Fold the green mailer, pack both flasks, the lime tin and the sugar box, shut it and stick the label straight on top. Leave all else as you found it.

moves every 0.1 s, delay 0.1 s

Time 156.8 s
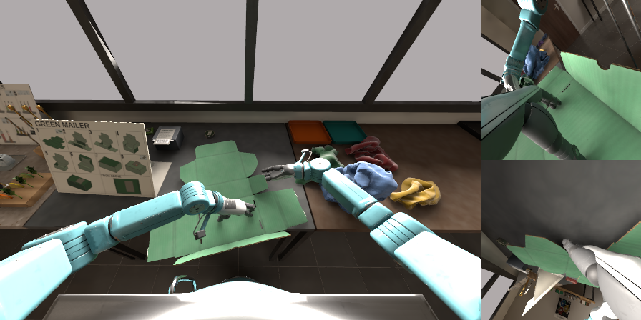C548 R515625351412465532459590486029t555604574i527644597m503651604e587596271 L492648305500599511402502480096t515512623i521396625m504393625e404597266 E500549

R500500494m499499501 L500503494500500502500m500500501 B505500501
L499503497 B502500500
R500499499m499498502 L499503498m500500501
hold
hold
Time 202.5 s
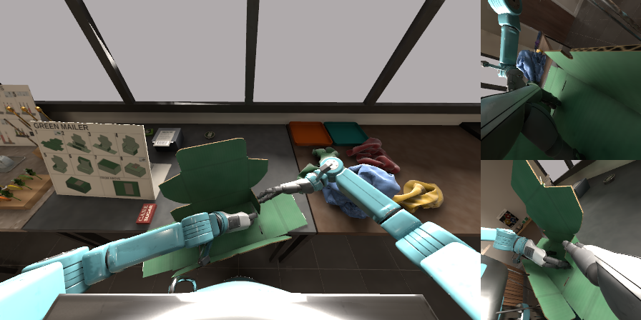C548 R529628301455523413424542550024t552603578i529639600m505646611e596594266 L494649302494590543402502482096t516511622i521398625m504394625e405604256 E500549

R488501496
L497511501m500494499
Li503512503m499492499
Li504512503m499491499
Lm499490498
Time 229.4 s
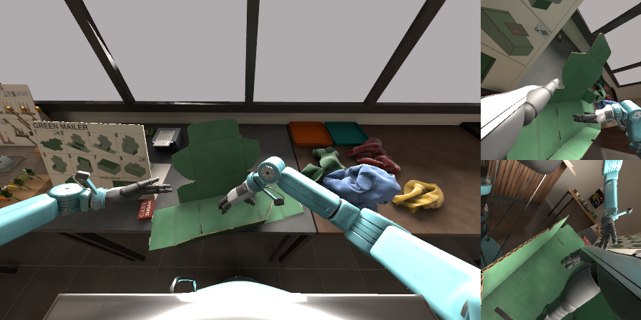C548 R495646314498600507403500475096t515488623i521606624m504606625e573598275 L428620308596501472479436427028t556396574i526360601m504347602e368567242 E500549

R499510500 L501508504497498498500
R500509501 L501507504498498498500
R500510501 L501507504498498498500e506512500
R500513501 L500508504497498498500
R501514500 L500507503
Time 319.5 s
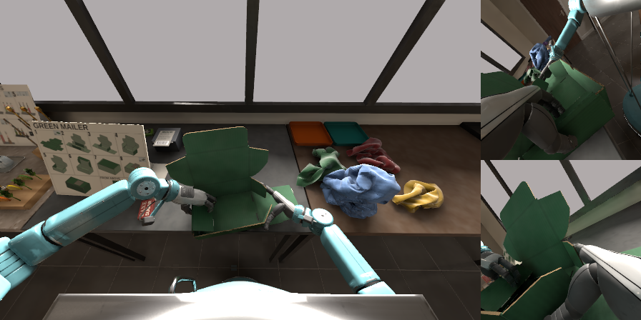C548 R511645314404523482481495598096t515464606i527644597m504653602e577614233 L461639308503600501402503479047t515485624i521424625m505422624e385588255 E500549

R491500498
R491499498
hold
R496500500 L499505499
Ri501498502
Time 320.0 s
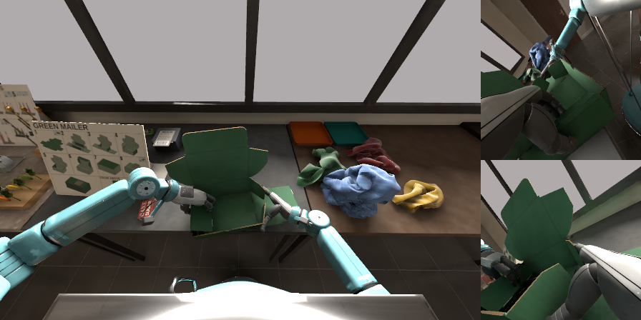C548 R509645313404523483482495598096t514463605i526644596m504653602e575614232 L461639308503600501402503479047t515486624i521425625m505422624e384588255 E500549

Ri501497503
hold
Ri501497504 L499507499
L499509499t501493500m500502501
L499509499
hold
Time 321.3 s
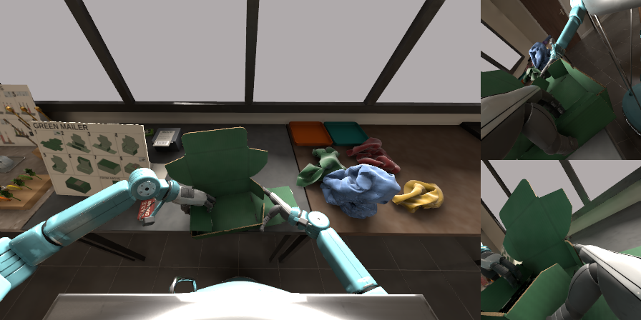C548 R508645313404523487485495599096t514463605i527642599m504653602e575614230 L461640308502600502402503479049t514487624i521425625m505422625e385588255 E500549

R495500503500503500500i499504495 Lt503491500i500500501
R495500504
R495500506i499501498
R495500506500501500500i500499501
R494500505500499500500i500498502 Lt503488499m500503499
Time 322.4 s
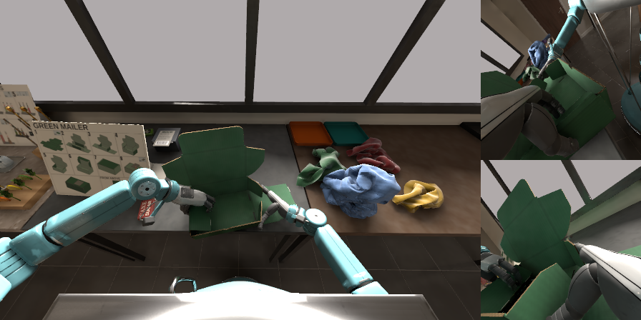C548 R507645315404523484483495598096t514463605i526644596m504653602e574614234 L460641308501600501402501478050t515489624i520425625m504423625e385588255 E500549

L502502498
L502499498t503479497i500506499m500505499
L502497499
L503495499t503477497i500507499m500505499
Lt503476496i500508499m500505499
L503498499t503475496m500505499
Lt503474496i500508499m500505499
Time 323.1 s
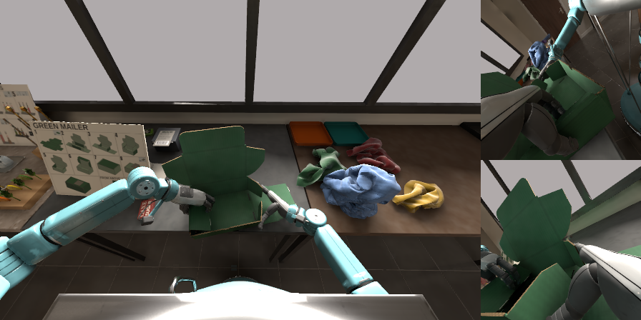C548 R507645315404523485483495598096t514463605i526644596m504653602e574614234 L460639307501600501402501478048t515488624i520426625m504424625e384588255 E500549

Lt503473496i500509499m501506499
Ri499495506 Lt503473495
Ri498496505 Lt504472494i500510498
Ri497496505 Lt504471494i500511498m500506499
Ri498489510 Lt504470494
Lt503471494m500507498
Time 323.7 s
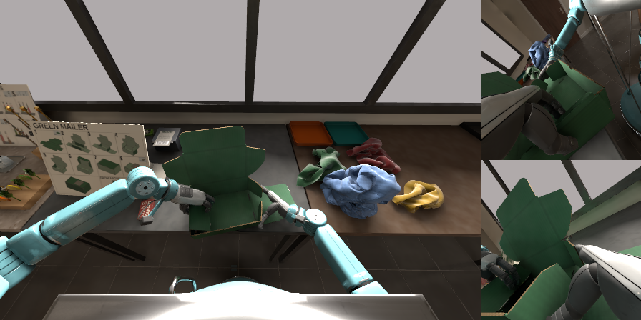C548 R507645315404523485483495598096t514463605i524640601m504653602e574614234 L460639308501600501402501478046t515487624i521427625m504425625e384588255 E500549

Ri500490508
Ri501494505
Ri501496503
hold
hold
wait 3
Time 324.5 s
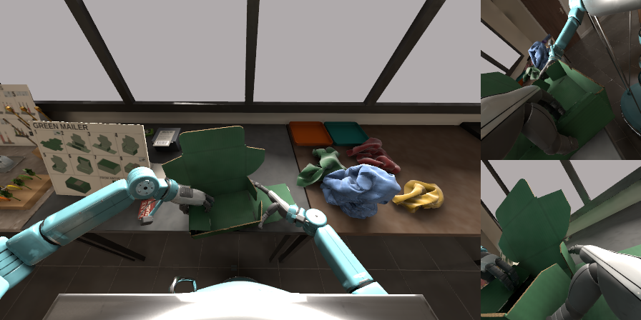C548 R507645315404523485484495599096t514463605i524636605m504653602e574614233 L460639307501600501402501478046t515487624i521427625m504425624e384588255 E500549

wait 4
L504500500t502485498i500505499m500503499
Lt500501500i500501500m500501500
L505501500i500499500m500499500
L504501500t500499500i500498500m500497500
Lt500497500i500497500
Lt501496500i501500500m500499501
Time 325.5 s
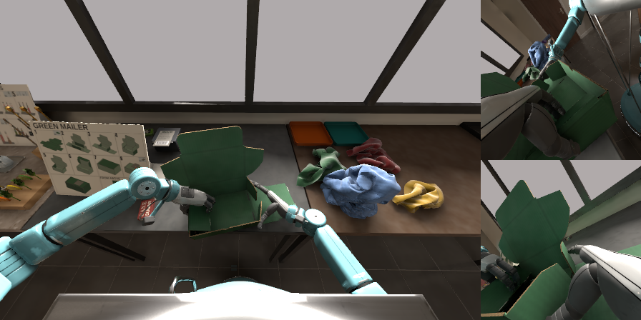C548 R507645315404523486484495599096t514463605i525635605m504653602e574615233 L461640307501600501402501478055t514495624i521426625m504424624e385588255 E500549

Lt501487500i500506500m500503501
Lt502477498i500512498m500506499
Lt502468496i499516496m500509498
Lt502472496i500511497m500506498
Lt502479498i500506499m500503500
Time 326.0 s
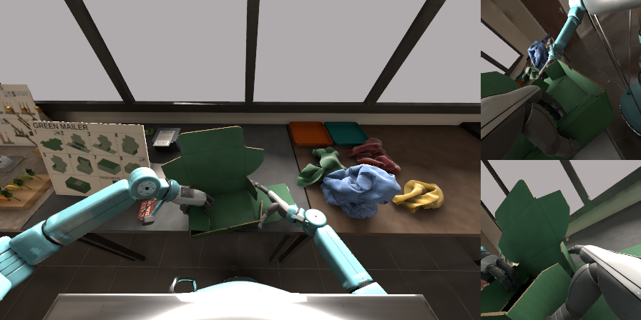C548 R507645316404523486484495599096t514463605i525635605m504653602e574615233 L460640307501600501402501478042t514489624i521433624m504431623e385588255 E500549

R497499499500501501500 Lt502486499i500502500m500499501
Lt502490500i500500501m500497502
R497499500500501500500 Lt502492500i500499501
R497499500 Lt502494500i500498501m500497501
R497499500500502500500 Lt502494499i500497500m500498500
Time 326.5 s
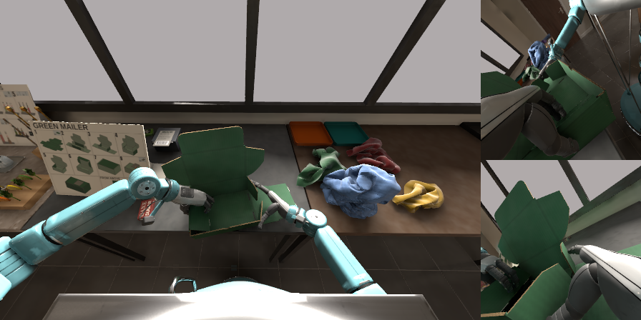C548 R507645316404523487485495599096t514463605i524634606m504653602e574615233 L460640307501600501402501478045t514491625i521432625m504429625e385588255 E500549

R498499500 Lt502495500i500497500m500498500
Lt502495500
R499500500500502500500
Lt501495500i500499500m500499500
hold
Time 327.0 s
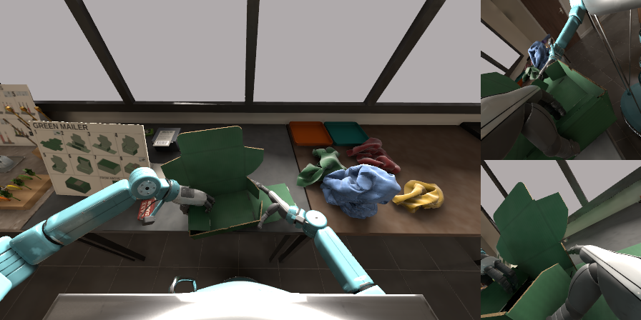C548 R507645316403523489488495599096t514463605i525633607m504653602e574615231 L461640307501600501402501478051t514494624i521429625m504427625e385588255 E500549

hold
R500499500 Lt501492500i500501500
R508498502t501500500i500499500 Lt502490500i500502500m500501500
R518497504t499500500i500501500 Lt502489500
R525495506t499500500i500502499m500501499 Lt501493500
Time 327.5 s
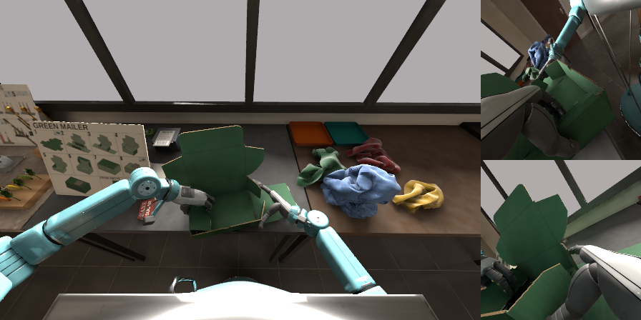C548 R510644316403523489488495599096t514463605i525632607m504653602e574615231 L461640307501600501402502479048t515490624i521428625m504426625e385588255 E500549

R526495506t500500501i499502498m500496502 Li500503500m500501500
R516496504i498500497m500492502 Lt500498500
Rt501500500i497498499m500487502 Lt500499500i500502500
Rt501500500i498497501m500488502
R500500500i498497502
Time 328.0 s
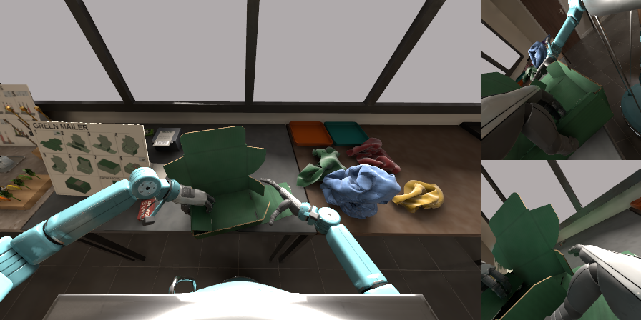C548 R518643318403523489488495599096t514463606i522633605m504642605e579613232 L461640307502600501402502479046t515488624i521428625m504427625e385589255 E500549

R500499500500500499500t501503503i499494504m500485508 Lt500499500
R502495501501499494500t500509508i499490508m500482512
R503490502501499488500t500512510i500487511m500482512 Li500501500
R504487503501499485500t500511508i500488509m500486509 Lt499499500
R503486503501499485500t500508505i500487509m500487508e530487507 Lm500499500
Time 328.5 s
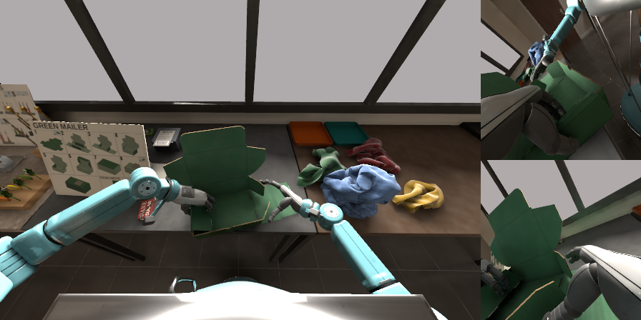C548 R519640319407534489487496599096t515472614i521621615m504620617e583612232 L461640307502600501402502479046t515489624i521428626m504427625e385589255 E500549

R503486503501499485500t500505503i500486508m500488507
R503486502501499485500t500504502i500492505m500495503 Lt500499500
R503486502501499485500t500504502i500494503m500495502 L500500500
R503487501501499485500t500505503i500497501
R503487502501499485500t500508504
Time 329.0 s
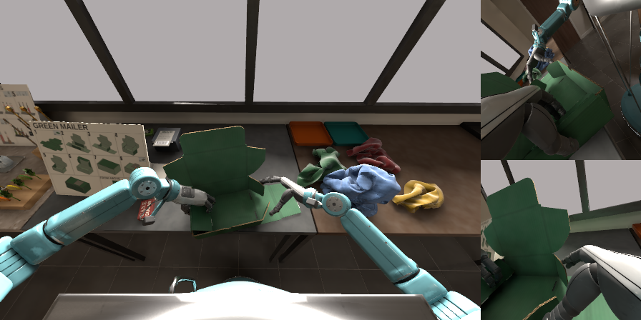C548 R521634320420559488484498599096t515481619i521607624m504608625e596605237 L461640307502600501402502479047t515489625i521428626m504427625e385589255 E500549

R503487502501499485500t500503501i500494502m500496501
R500488502501499485500t500515503i500488503m500493501
R497490501502499485500t501524503i500481504m500490501
R494492501502499485500t500502502i500505499m500503500
R493494500503499485500m500506499
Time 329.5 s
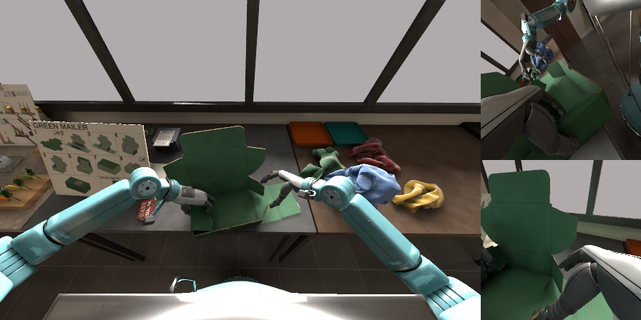C548 R522629321439579489482500598079t515501624i521591628m504598626e597604243 L461640307502600501402502479047t515489625i521428626m504427625e385589255 E500549

R492495499503499485500
R491495498503499485500t500494498
R490495498503499485500
R490495498503499485500
R490495498503499485500
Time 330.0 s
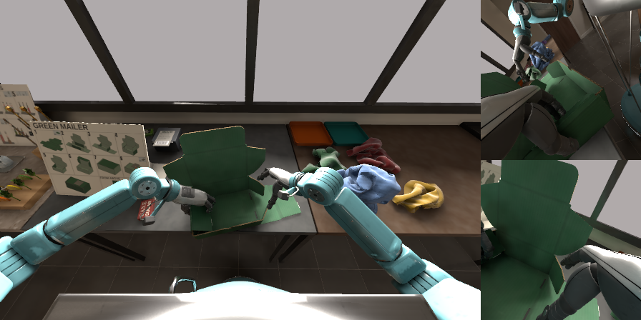C548 R518627320463593493481499598096t515489623i521604625m504606625e592605250 L461640307502600501402502479047t515489625i521428626m504427625e385589255 E500549

R490494499503498485500
R490495499502498485500
R490495499502499485500
R491496499503499485500
R492496499503499486500
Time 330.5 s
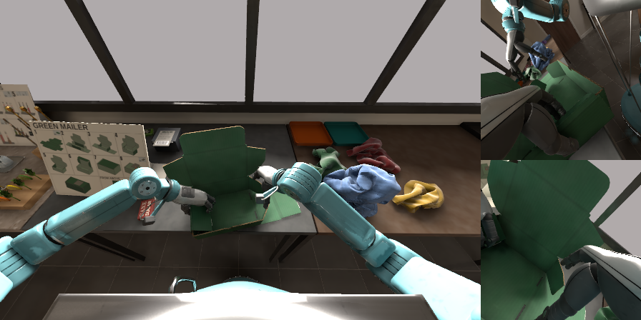C548 R514624320490599498478500598096t515488623i521604625m504606625e582605260 L461640307502600501402502479047t515489625i521428626m504427625e385589255 E500549

R495497499502499491500
R498499500
hold
hold
hold
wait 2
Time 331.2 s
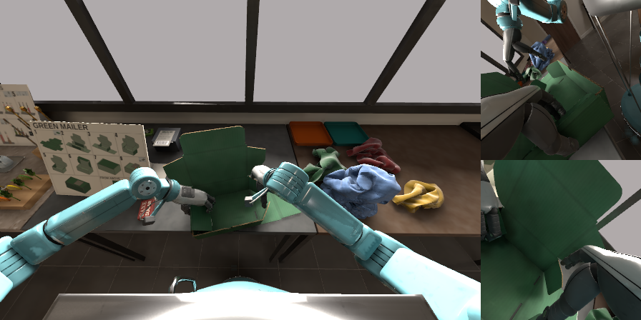C548 R513623320500600500477500597096t515488623i521604625m504606625e577605264 L461640307502600501402502479047t515489625i521428626m504427625e385589255 E500549

hold
R500501500t500503501i500499500m500497500
R504505501500501500500t500497499i500504498m500503499
R508510502500502500500t500495498i500506497m500505498
R510512502500502500500i500509496
R509512501501502500500
hold
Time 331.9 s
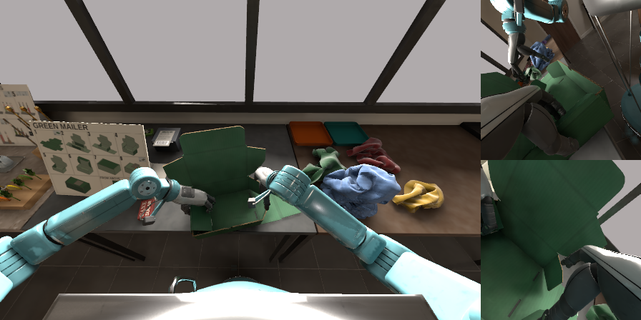C548 R516628320500600501480499598096t515484621i521606624m504610623e580605261 L461640307502600501402502479047t515489625i521428626m504427625e385589255 E500549

R501503500
hold
hold
R500500502
R500501504
R500504503
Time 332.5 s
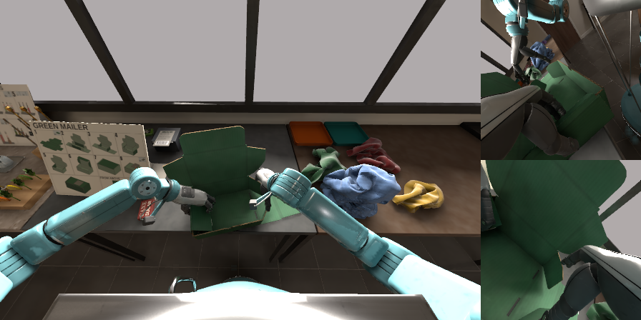C548 R516629321500600501480499598096t515484621i521606624m504610623e581605261 L461640307502600501402502479047t515489625i521428626m504427625e385589255 E500549

R500506501
R500506499
R500506499i501507497
Rt501501500i501507496 L500499500
Ri501507496 L500497500
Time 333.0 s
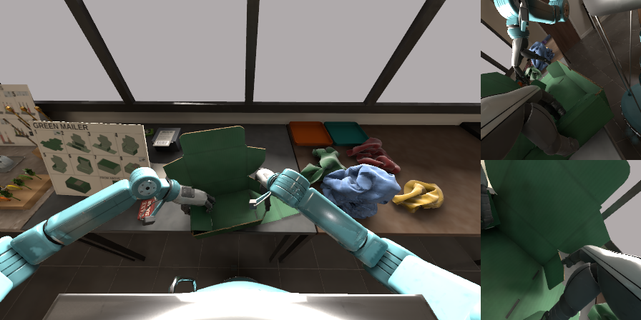C548 R516630322500600501480499598096t514483621i520609623m504610623e581606261 L461640308502600501402502479047t515489625i521428626m504427625e385589255 E500549

Ri502505496 L500497500
Rt503501500i502505496
Rt503501501i502501497
Ri500498500
Rt504501501i499496503
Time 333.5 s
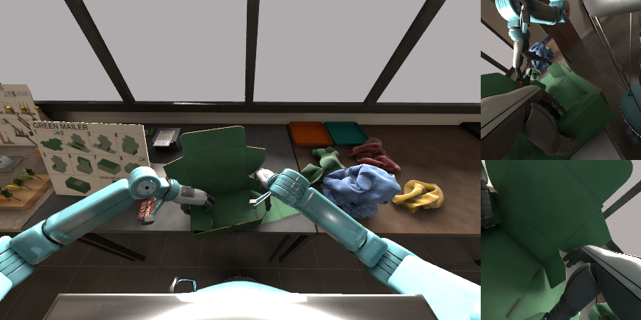C548 R516631321500600501480500598096t514484620i522614619m504610623e581605261 L461639307502600501402502479047t515489625i521427626m504427625e385588255 E500549

hold
Rt504503501i499502499m500499500
Rt502509503i499498500m500497501 L500499499
Rt501515504i500494501m500495501
hold
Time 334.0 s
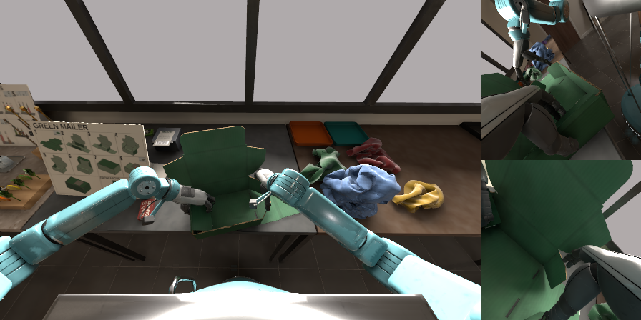C548 R516631322500600501480500598096t514487622i521612620m504609624e581605261 L461638307502600501402502479047t515489625i521427626m504427625e385588255 E500549

Rt502510502
hold
Rt501503501m500498501
Rt501500501i500499501m500499501
Rt500499501i500500501
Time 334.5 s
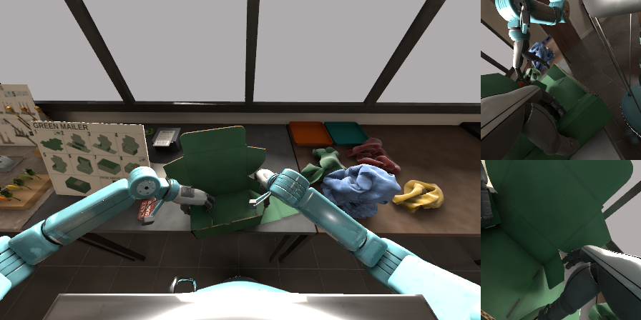C548 R516631322500600501480499598094t515497624i521608621m504604624e581605261 L461638307502600501402502479047t515489625i521427626m504427625e385588255 E500549

R501504498499500500500t501496500i500501500m500501500
R502505496497500499500t501493498i500498502m500504499
R501505496497500499500t502493497i500498501
Rt502493498m500504499
Rt502495498i500496501
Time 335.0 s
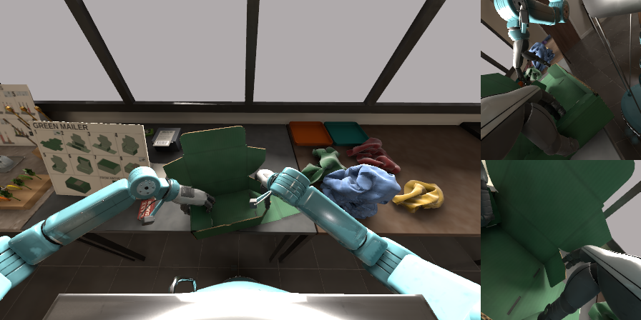C548 R517631321501600499480502598096t513491624i521612621m504607624e580605261 L461638307502600501402502479047t515489625i521428626m504427625e385588255 E500549

Ri500498501
Rt502498499
Ri500485504
Ri500483505
Rt502500500
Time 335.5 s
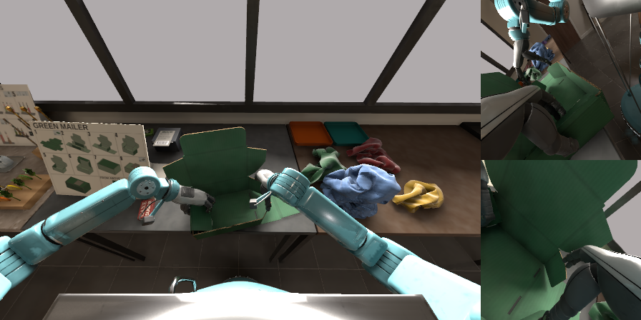C548 R517631321501600499480501598096t514486621i521610622m504609624e580605261 L461638307502600501402502479048t515490625i521428626m504427625e385588255 E500549

Ri501497501
Rt501500500i501504499m500501499
Rt501499500i501506498
R501505499t501498500i501505499
hold
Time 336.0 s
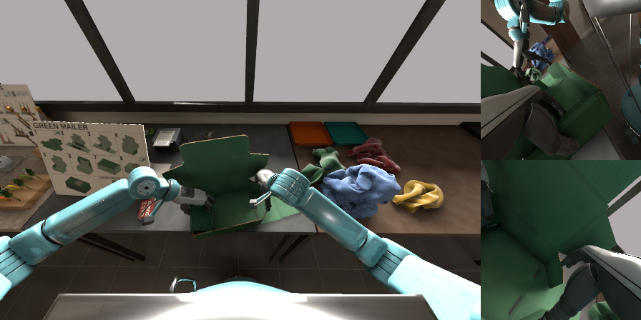C548 R517631321501600499480501598096t514485621i521603624m504610623e581605261 L461638307502600501402502479048t515490625i521428626m504427625e385588255 E500549

hold
hold
hold
Rt502506503i500497502m500496503
Ri500492503m500491503
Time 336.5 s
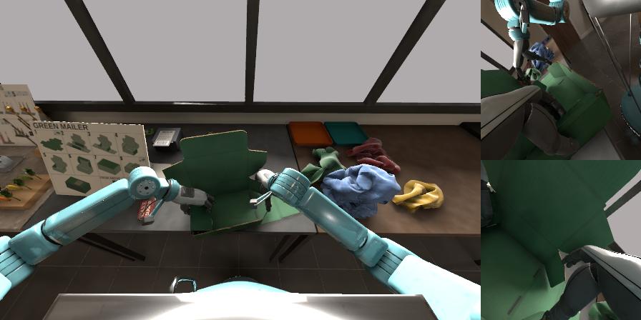C548 R517631321501600499480501598096t513484621i521608623m504609623e581605261 L461638307502600501402502479048t515490625i521428626m504427625e385588255 E500549

Ri500495502m500491502
Rt502505502i500494502m500495500
Ri501497501m500497499
Rm500499500
Rt501503501
